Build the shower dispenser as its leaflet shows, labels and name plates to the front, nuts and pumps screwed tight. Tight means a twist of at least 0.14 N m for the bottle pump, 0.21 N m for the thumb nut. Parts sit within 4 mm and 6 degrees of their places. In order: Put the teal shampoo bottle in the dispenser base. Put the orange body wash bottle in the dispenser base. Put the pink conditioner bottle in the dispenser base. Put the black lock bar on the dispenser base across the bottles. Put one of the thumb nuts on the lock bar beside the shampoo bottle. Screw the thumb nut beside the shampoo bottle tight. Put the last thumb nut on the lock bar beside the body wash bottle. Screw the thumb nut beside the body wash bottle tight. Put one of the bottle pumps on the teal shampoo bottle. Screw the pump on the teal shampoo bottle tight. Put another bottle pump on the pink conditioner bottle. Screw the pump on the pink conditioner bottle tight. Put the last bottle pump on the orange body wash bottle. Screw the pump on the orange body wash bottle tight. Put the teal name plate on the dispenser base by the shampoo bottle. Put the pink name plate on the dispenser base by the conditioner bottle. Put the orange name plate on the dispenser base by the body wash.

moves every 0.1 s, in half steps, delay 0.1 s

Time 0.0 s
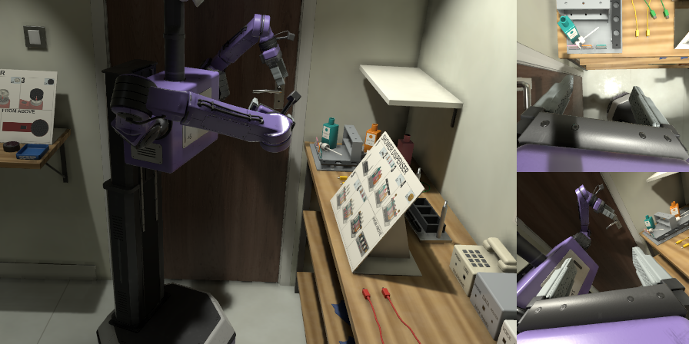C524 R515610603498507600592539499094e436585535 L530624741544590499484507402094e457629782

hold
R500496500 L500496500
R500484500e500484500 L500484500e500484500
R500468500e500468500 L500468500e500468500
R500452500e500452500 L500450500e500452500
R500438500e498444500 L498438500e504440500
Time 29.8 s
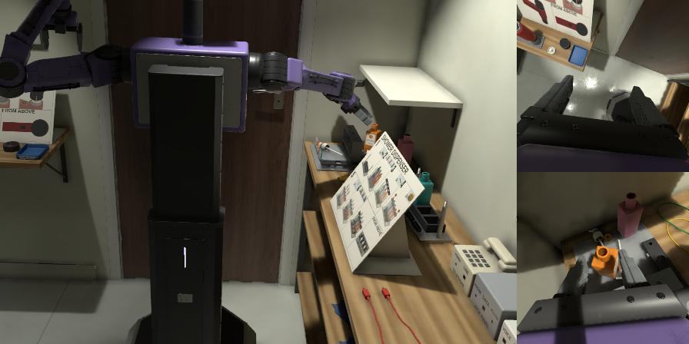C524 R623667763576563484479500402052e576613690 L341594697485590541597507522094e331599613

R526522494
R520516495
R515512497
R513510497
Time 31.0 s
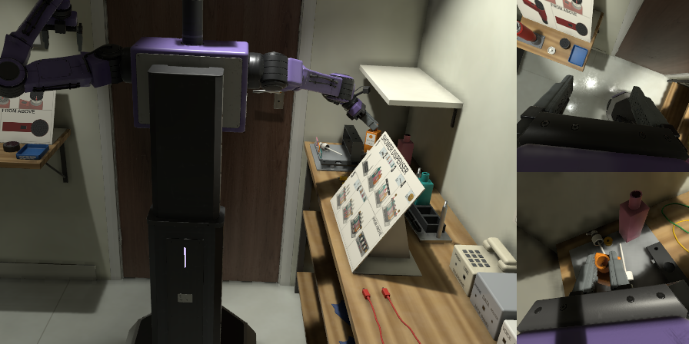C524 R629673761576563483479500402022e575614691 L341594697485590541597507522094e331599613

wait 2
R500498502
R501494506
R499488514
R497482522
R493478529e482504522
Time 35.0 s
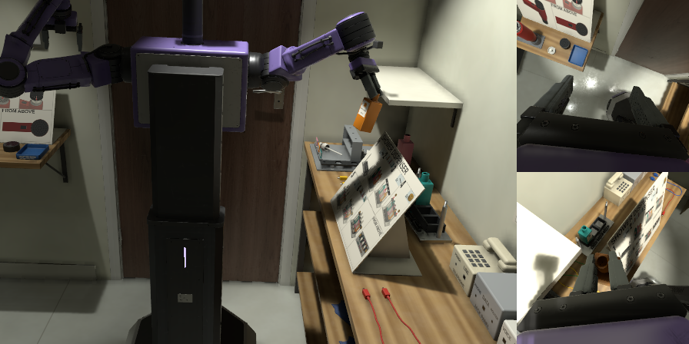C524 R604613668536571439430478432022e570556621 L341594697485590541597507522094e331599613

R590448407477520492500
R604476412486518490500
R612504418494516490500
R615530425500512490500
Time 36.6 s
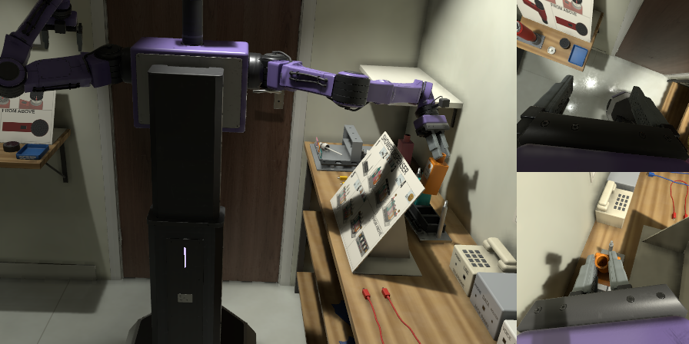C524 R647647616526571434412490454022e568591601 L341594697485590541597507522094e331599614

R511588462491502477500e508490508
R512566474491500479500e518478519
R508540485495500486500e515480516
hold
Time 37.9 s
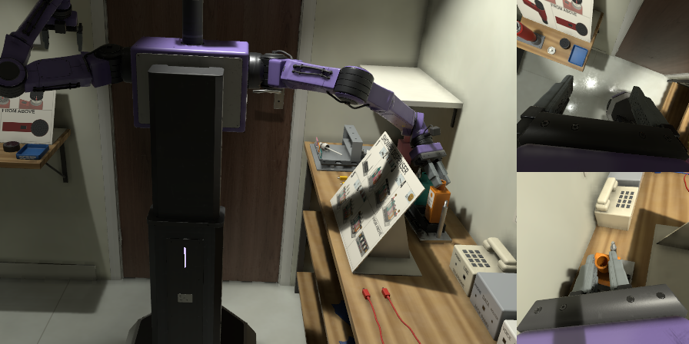C524 R648663609534562429410499456022e570589603 L341594697485590541597507522094e331599613

R500522500
R500532502
R500536500
R500534500
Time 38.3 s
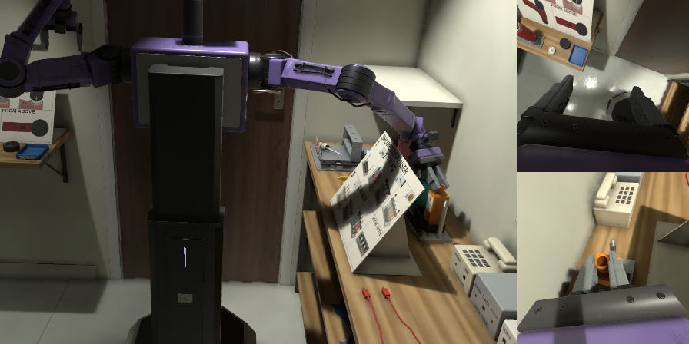C524 R648667609534562429410499456022e572588605 L341594697485590541597507522094e331599613

R500524500
R498514500
hold
hold
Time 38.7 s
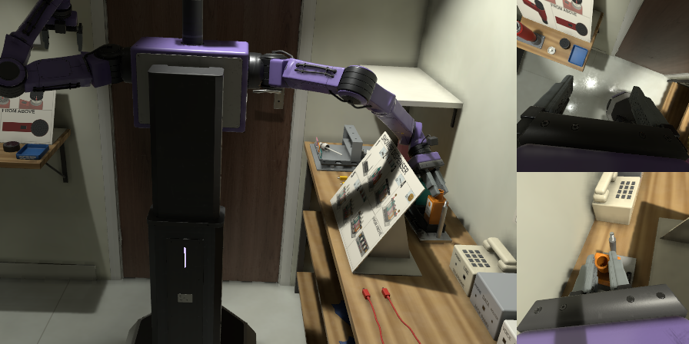C524 R648671609534562429410499456022e573589607 L341594697485590541597507522094e331599613

hold
hold
R500504500500500502518
hold
hold
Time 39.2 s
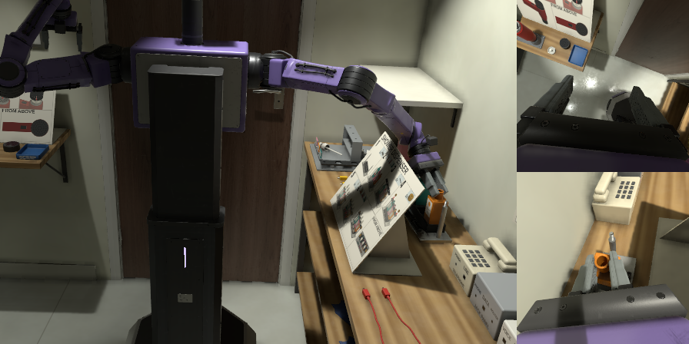C524 R648671609534562429410499456039e573589607 L341594697485590541597507522094e331599613

hold
R497494505
R492484515
R488464524502500500500e492486492
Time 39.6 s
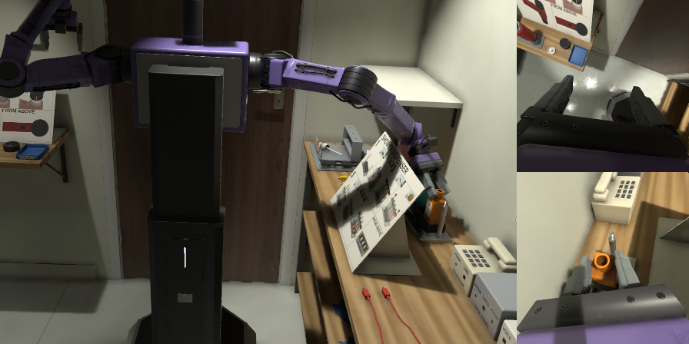C524 R648671609534562429410499456040e573590607 L341594697485590541597507522094e331599613

R486442534505502503500e487482487
R486418534510506509512e480476481
R488394532517510514500e479468483
R490378535519512517500e484462490
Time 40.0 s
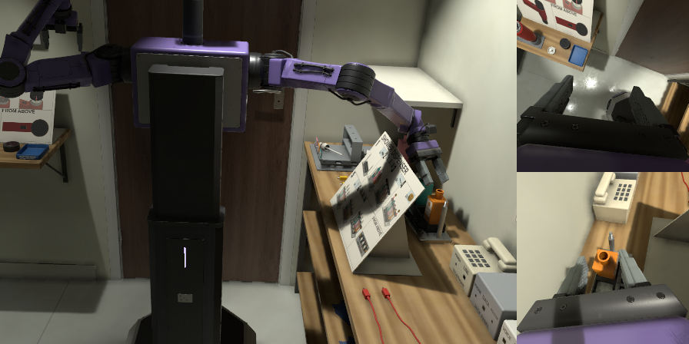C524 R645662614531566431410498457052e571587605 L341594697485590541597507522094e331599613

R487370544515510516500e491452502
R481374561507506512500e501450515
R475382578
R468392591499498504500
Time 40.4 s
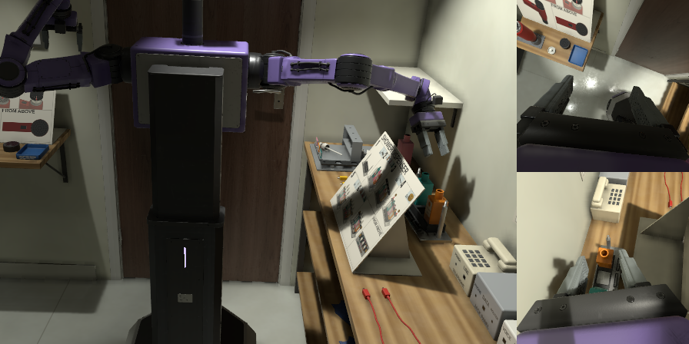C524 R643641622523573435408494462052e569580604 L341594697485590541597507522094e331599613

R460400597498494500500
R455406602499490498500
R448412605499488496500
R443420608501486494500
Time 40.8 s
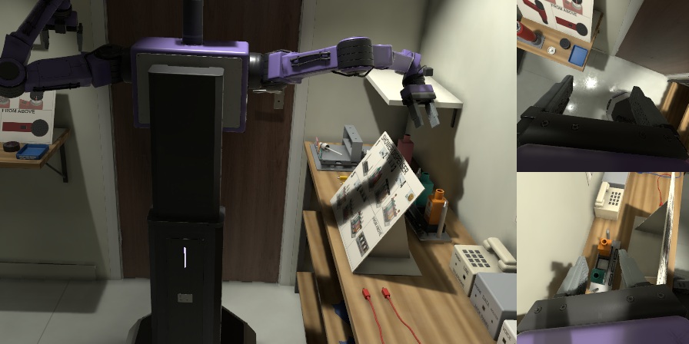C524 R637624638525573436409495458052e570570609 L341594697485590541597507522094e331599613

R439428609502484492500
R432436611500482492500e495448538
R426446612500478492500
R417460612498474489500
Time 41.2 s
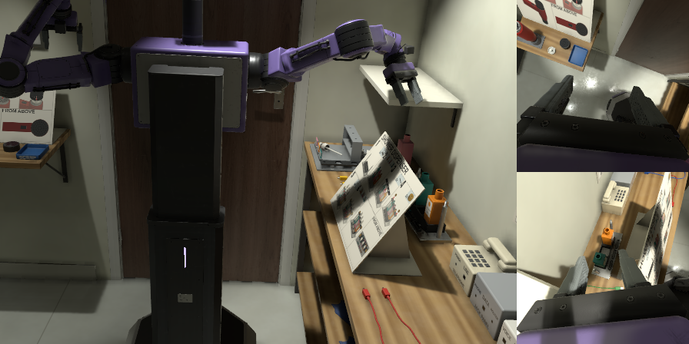C524 R628614653533572439413499451052e569560615 L341594697485590541597507522094e331599613

R412476610497470489500
R406496607495468486500
R407516605493466486500
R414540601492462484500
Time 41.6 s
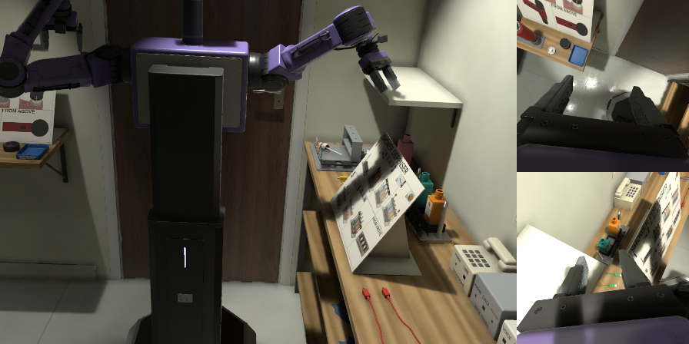C524 R612609673550567445424504436052e568552622 L341594697485590541597507522094e331599613

R429566596492462482500
R454590588493462480500
R484610576494466476500
R513622567496470474500
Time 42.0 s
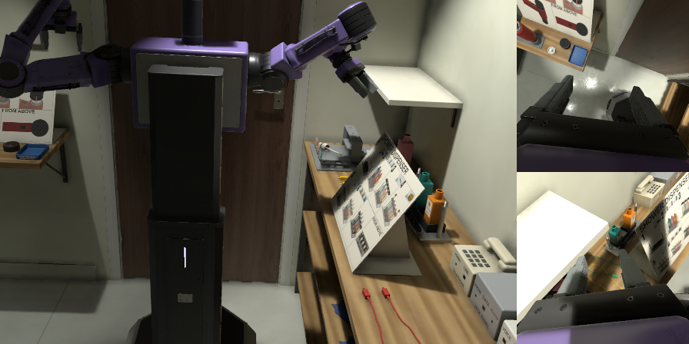C524 R601619689567558454439508421052e573551636 L341594697485590541597507522094e331599613

R535626558498474475500
R555624552497478477500
R570618550499482477500e553630544
R580610554501482480500e543640527
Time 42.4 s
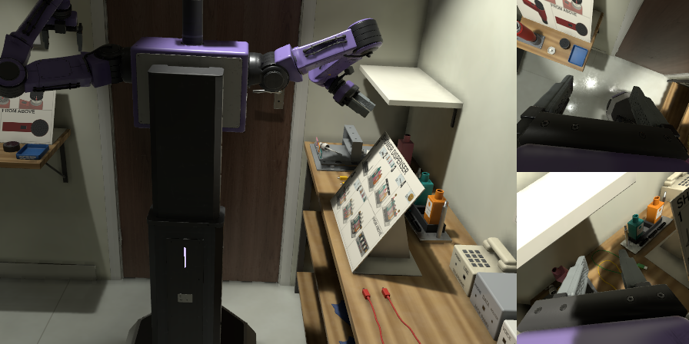C524 R608638698580546462452513413052e583564651 L341594697485590541597507522094e331599613

R584602561500482482500e532640522
R587590574500482484500e520628527
R588578589501480488500
R589564600498478491500
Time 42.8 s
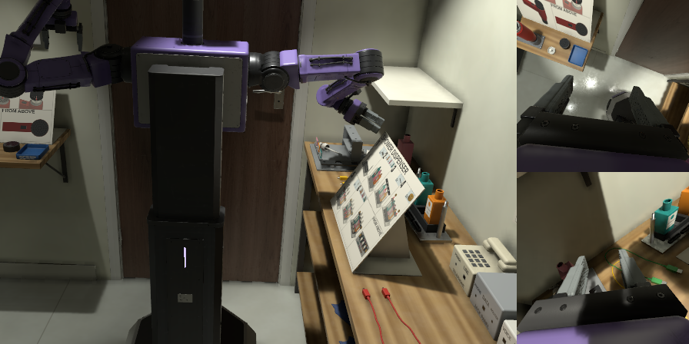C524 R622655708587538469461517410052e589586655 L341594697485590541597507522094e331599613

R589552608495476497500
R590544606487474501500
R587540601482472506500
R578536585477472509500
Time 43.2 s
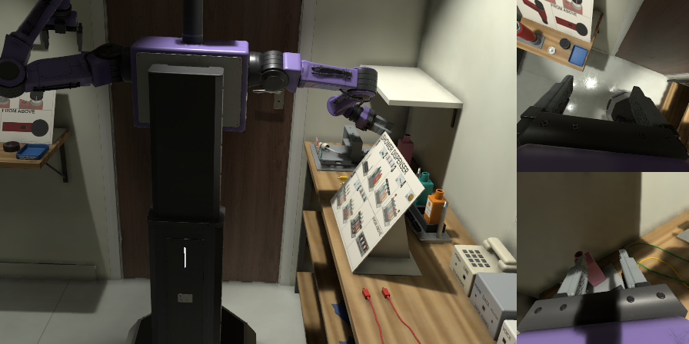C524 R636663725591535478472514405052e588602663 L341594697485590541597507522094e331599613

R563530565477474509500
R543522543480480507500
hold
R510504511
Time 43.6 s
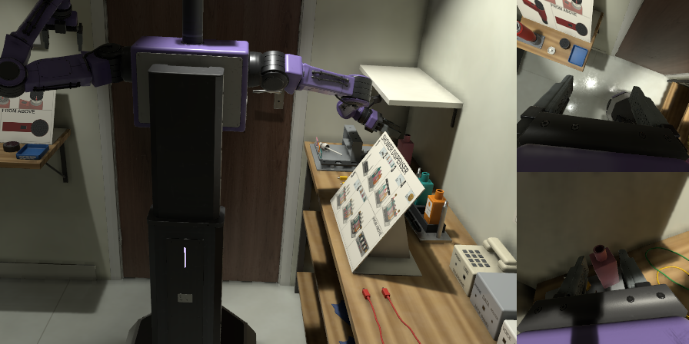C524 R646668735591538484483501401052e586610669 L341594697485590541597507522094e331599613

R503502503
hold
hold
R519508496500498498500
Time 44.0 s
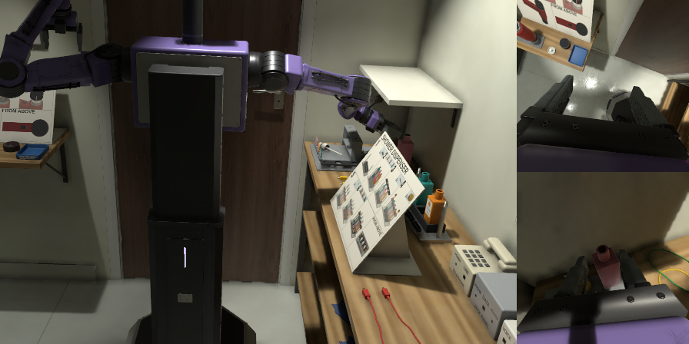C524 R647668736591538486485499401052e585610670 L341594697485590541597507522094e331599613

R536514494
R545518492
R543516494
R534512496
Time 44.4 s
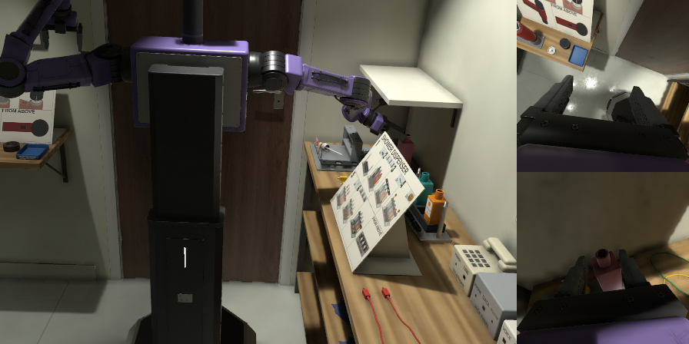C524 R652671735592537486485500401052e585611670 L341594697485590541597507522094e331599613

R524508495
R513506497
hold
hold
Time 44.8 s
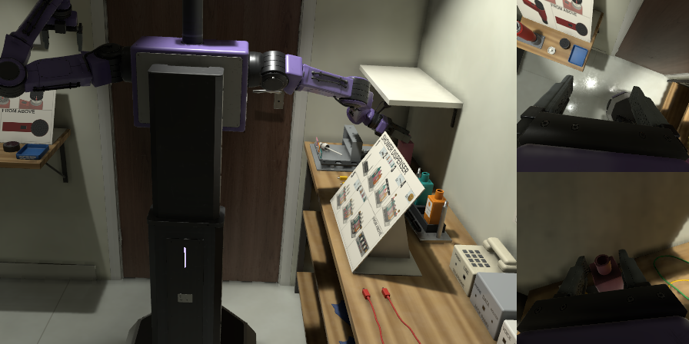C524 R656672735592537486485500401052e585612671 L341594697485590541597507522094e331599613

hold
R500500500500500500460
R500498500500500500460
R500498500500500500460
hold
R500500500
hold
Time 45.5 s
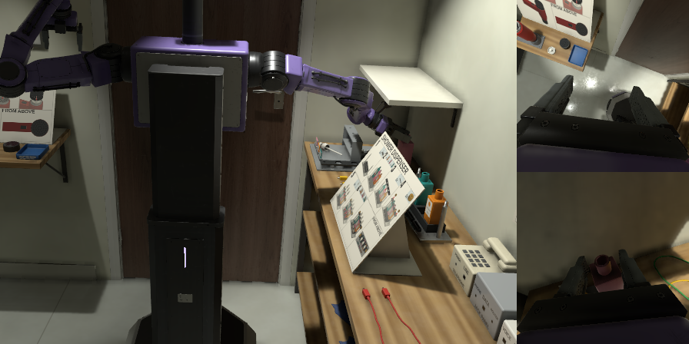C524 R656672734592537486486500401052e585612671 L341594697485590541597507522094e331599613

R500500500500500500478
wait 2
R500494500
R500486500
R500476500e505492487
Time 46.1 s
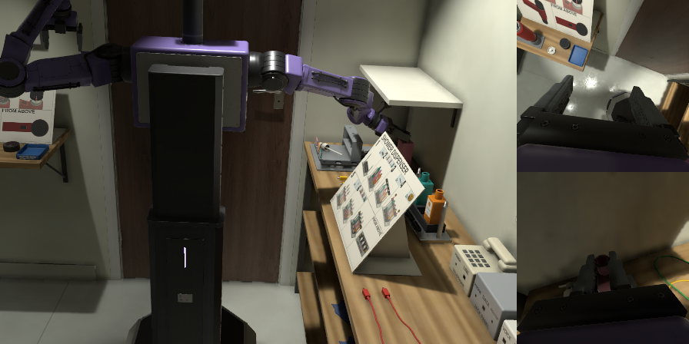C524 R656672735592537486486500401022e585612671 L341594697485590541597507522094e331599613

R500472500
R500478500
hold
hold
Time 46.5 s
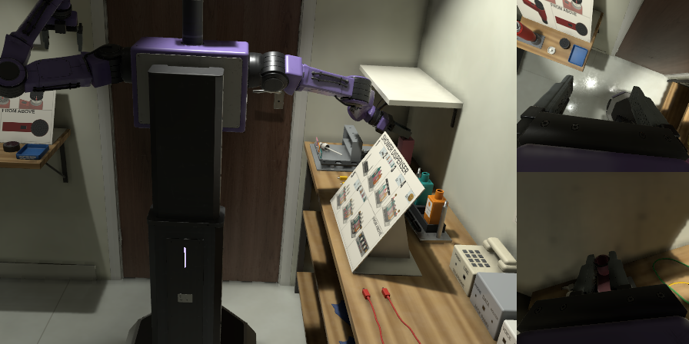C524 R656668735592537487486500401022e585610670 L341594697485590541597507522094e331599614

R500498500
hold
hold
R483490496499504494500
R463480491498510489500
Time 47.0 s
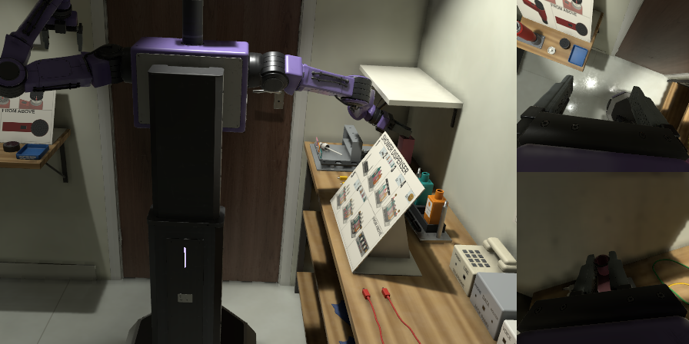C524 R656668735592537486485500401022e586610669 L341594697485590541597507522094e331599614

R434470484500520484500
R411466478500530482500
R388472469499538487500
R374482461499542496500
